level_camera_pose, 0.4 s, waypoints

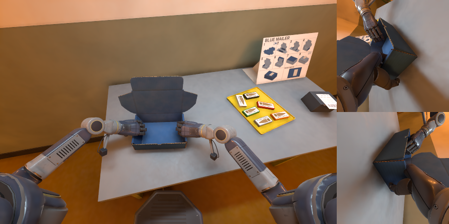R 91 627 355, -8 78 62, -100 -6 -5, 6, tips 18 46 122, 21 67 125, 4 68 125, -12 69 121, -27 86 110. L -169 629 341, 4 91 41, -100 5 -2, 44, tips 15 -21 124, 21 -82 125, 4 -77 125, -12 -72 122, -28 -72 109. Base. Head 0 53. Camera 656, 0 80 61, 100 0 0
R523657339492578562400494495006t500500500i500500500m500500500r500500500l500500500 L458657335504591541400505498044t500500500i500500500m500500500r500500500l500500500 B500500500 E500500

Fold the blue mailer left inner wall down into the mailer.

R523659339492575565400496493000t498506498i499498499m500499500r500499499l499503499 L456657335503591541400505498039t500495500r500500499l500507500
